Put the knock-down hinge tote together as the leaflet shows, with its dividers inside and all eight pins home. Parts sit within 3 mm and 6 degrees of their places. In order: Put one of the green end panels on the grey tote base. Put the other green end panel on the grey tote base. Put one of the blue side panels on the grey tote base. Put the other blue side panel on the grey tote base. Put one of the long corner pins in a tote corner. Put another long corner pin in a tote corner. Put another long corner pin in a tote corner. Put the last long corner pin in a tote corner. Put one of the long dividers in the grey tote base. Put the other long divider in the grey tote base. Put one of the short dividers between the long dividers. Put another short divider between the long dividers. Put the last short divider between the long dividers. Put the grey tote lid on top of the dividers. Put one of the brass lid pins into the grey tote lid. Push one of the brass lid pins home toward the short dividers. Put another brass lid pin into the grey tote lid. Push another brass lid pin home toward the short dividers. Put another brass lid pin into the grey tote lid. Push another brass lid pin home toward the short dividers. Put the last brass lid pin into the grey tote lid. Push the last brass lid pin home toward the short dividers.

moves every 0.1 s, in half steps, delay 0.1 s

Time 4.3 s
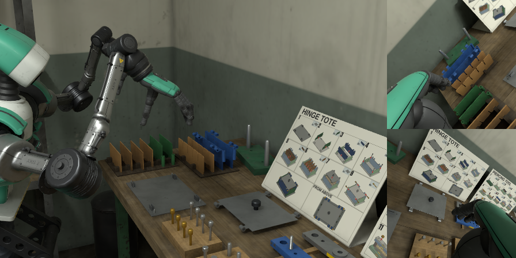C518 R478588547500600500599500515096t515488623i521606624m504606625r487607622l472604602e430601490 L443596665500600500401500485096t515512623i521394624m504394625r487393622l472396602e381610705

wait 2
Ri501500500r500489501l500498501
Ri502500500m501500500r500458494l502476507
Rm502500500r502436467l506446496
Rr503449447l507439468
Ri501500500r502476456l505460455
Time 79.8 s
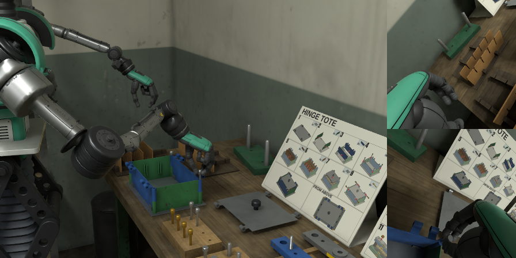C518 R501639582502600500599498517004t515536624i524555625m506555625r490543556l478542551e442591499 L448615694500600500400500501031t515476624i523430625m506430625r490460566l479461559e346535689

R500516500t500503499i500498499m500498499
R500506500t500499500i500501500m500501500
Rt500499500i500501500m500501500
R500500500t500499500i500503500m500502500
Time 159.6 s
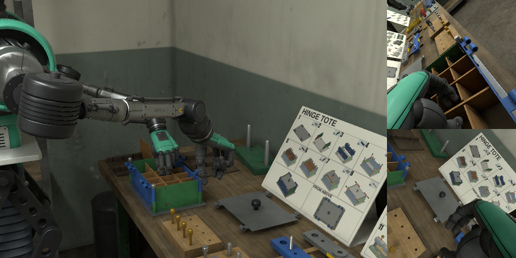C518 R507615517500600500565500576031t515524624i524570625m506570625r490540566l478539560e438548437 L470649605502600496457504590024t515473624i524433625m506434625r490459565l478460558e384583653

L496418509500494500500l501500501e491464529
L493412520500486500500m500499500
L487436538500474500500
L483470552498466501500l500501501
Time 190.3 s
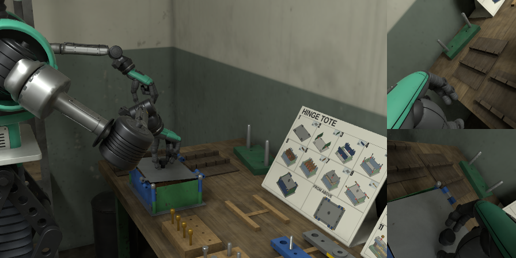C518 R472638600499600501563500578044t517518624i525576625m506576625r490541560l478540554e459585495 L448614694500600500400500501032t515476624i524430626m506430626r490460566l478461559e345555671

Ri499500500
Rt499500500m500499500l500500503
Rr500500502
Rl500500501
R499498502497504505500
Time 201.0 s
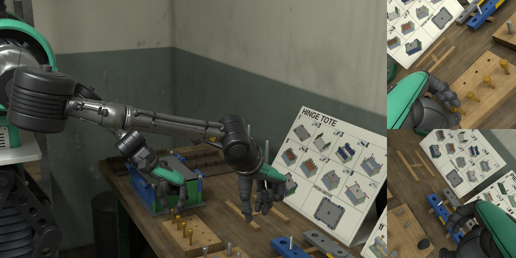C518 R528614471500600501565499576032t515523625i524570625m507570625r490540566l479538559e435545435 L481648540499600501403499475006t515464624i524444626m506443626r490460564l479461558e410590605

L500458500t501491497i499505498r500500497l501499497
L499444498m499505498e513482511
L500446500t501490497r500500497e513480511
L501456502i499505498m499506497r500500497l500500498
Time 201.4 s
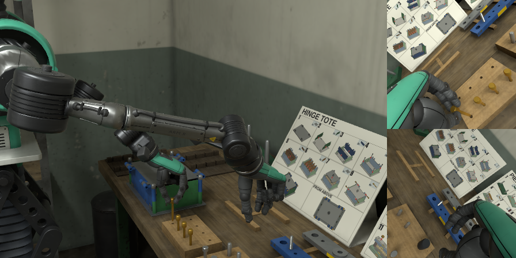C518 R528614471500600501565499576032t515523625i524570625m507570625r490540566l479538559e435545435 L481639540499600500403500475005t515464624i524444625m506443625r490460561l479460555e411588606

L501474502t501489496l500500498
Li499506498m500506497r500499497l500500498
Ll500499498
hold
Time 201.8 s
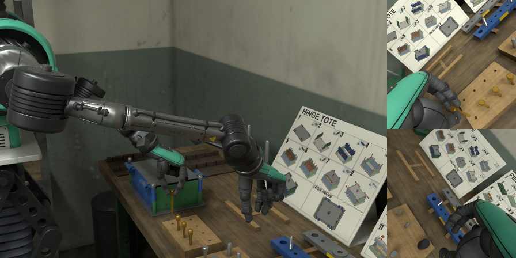C518 R528614471500600501565499576032t515523625i524570625m507570625r490540566l479538559e435545435 L481635540499600501403499475004t515463624i524445625m506444625r491459558l479460552e412586607

L499496502498498501500t500489497r499499499
L499482521492494502500l500499499e501492529
L499466544485490504500t500488496r499499499e497490552
L496450565477484506500t500487496m500507497r500498499e487496568
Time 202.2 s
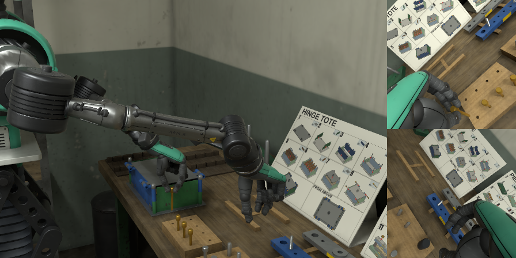C518 R528614471500600501565499576032t515523625i524570625m507570625r490540566l479538559e435545435 L481632542498600497404498473004t515463624i524445625m506444625r490458556l478459551e412585610

L495444576471480508500e474502575
L494450580469478508500
L494462580470480510500
L494476580471480510500
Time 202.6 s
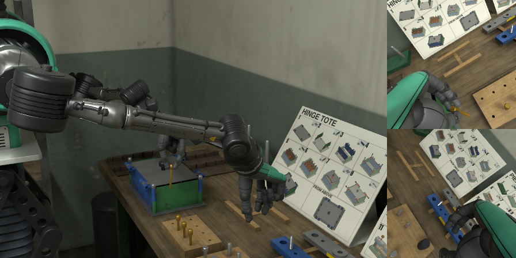C518 R528614471500600501565499576032t515523625i524570625m507570625r490540566l479538559e435545435 L480621558495597475409486461004t515463624i524445625m506443625r490457556l478458550e407585625

L494486580471478510500
L494496580469478508500
L494502580469480508500e447510551
L494506578471480508500e446506547
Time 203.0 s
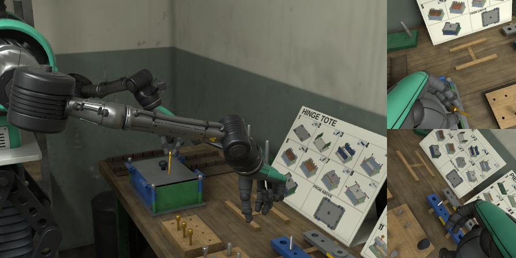C518 R528614471500600501565499576032t515523625i524570625m507570625r490540566l479538559e435545435 L479619574495588454417471452004t515463624i524445625m506443625r490457556l478458550e397588637

L494508578471480510500
L492508581469480508500
L493508583469478508500
L493510583471478508500
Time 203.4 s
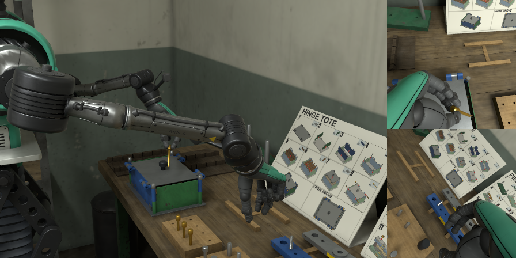C518 R528614471500600501565499576032t515523625i524570625m507570625r490540566l479538559e435545435 L477620590499576435427455449004t515463624i524445625m506443625r490457556l478458550e385590646

L493512583471480510500
L491512585471480510500
L492514587469478508500
L492516587469478508500
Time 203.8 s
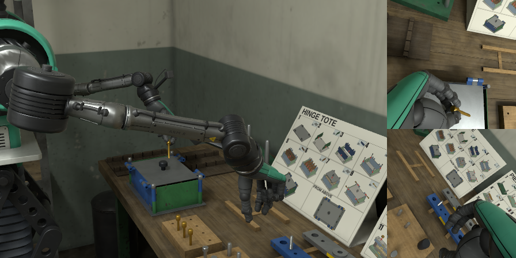C518 R528614471500600501565499576032t515523625i524570625m507570625r490540566l479538559e435545435 L476621608506560420439439450004t515463624i524445625m506443625r490457556l478458550e375590651

L490516589471480508500
L490516589471480508500
L490520589471478508500
L492520589471478508500
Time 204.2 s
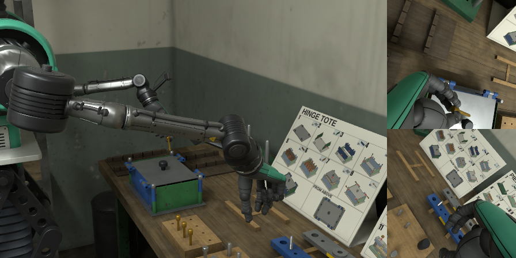C518 R528614471500600501565499576032t515523625i524570625m507570625r490540566l479538559e435545435 L474624626517541410450425456004t515463624i524445625m506443625r490457556l478458550e368590653

L490520589471480508500
L490520587469480508500
L491524585469478508500
L492538574471478510500
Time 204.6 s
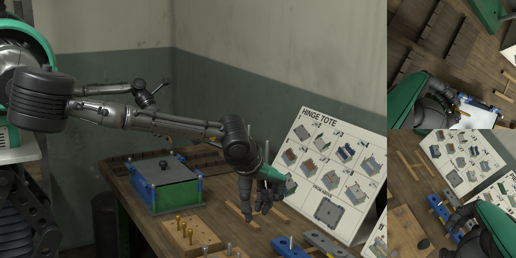C518 R528614471500600501565499576032t515523625i524570625m507570625r490540566l479538559e435545435 L473628645529521407460414468004t515463624i524445625m506443625r490457556l478458550e367590653

L494554557473480509500
L498566523477484506500
L503566497483486505500
L509548479491492504500m499508496
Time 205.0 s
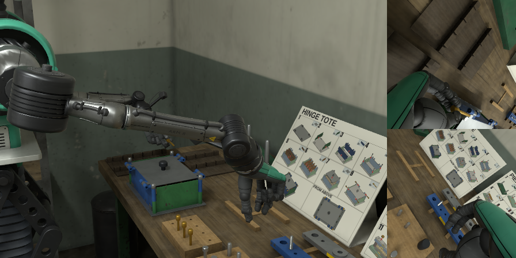C518 R528614471500600501565499576032t515523625i524570625m507570625r490540566l479538559e435545435 L472639655541505409468407480004t515463624i524445625m506443625r490457556l478458550e373592650

L512524474496496501500
L508508481
hold
hold
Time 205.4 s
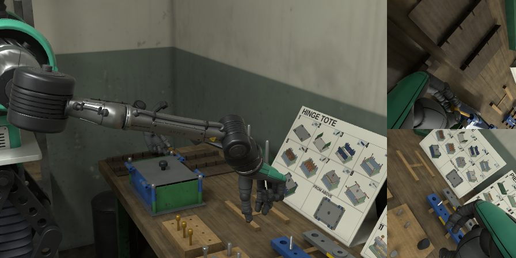C518 R528614471500600501565499576032t515523625i524570625m507570625r490540566l479538559e435545435 L474644651543503410470406483003t515462624i524445625m505444625r490457556l478458550e375594647

hold
L501500498
L503500495
L504498493
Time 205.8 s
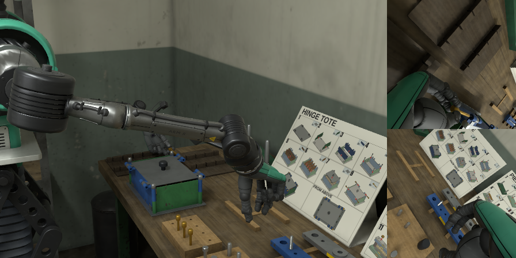C518 R528614471500600501565499576032t515523625i524570625m507570625r490540566l479538559e435545435 L474644650543503410470406482003t515462624i524445625m505444625r490457556l478458550e375594647

L504498493
L502500493
L502500493
L502500493e497498505
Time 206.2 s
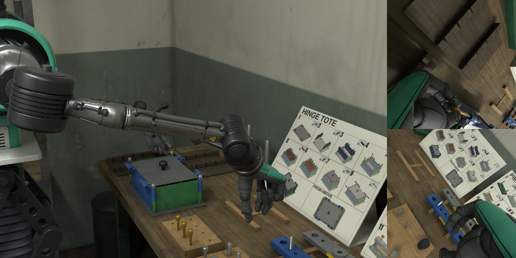C518 R528614471500600501565499576032t515523625i524570625m507570625r490540566l479538559e435545435 L475644649543503410470406482003t515462624i524445625m505444625r490457556l478458550e375594647

L502498493
L501498496
L501498496
L501500496
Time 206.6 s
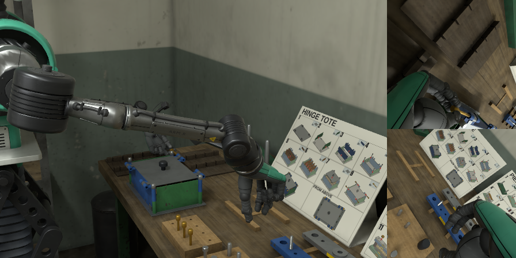C518 R528614471500600501565499576032t515523625i524570625m507570625r490540566l479538559e435545435 L476644648543503410470406482003t515462624i524445625m505444625r490457556l478458550e375594647

hold
hold
hold
L504498493
L507498486
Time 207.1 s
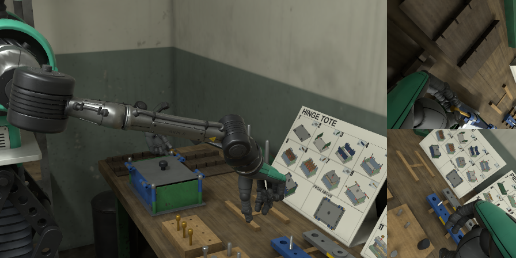C518 R528614471500600501565499576032t515523625i524570625m507570625r490540566l479538559e435545435 L476644647543503410470406482003t515462624i524445625m505444625r490457556l478458550e375595647

L508500481t499488496
L508500481
L509500479
L509500479t500491497i499504499m500506497
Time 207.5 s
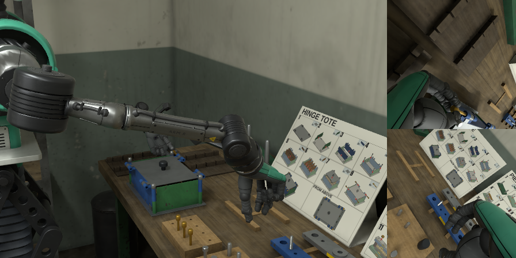C518 R528614471500600501565499576032t515523625i524570625m507570625r490540566l479538559e435545435 L478644643543503410470406482003t515462624i524445625m505444625r490457556l478458550e375595646

L505500486t500497499i500501499m500502499
L502500493t500501500i500499500m500499500
Lt500501500i500499500m500499500
L501500502t500502500i500498500m500498500
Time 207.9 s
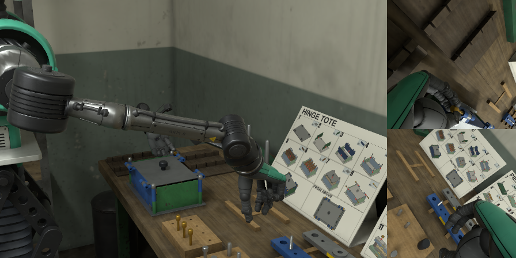C518 R528614471500600501565499576032t515523625i524570625m507570625r490540566l479538559e435545435 L479644641543503410470406482006t515464624i524444625m505442625r490457556l478458550e375596645

L498500509t500502500i500497500m500498500
L494502516t500506500i500493500m500494500r500501501l500501501
L492502519i500493500m500494500r500501502l501503503
L494502518t501500500i499500500m501500500r500503510l501503509
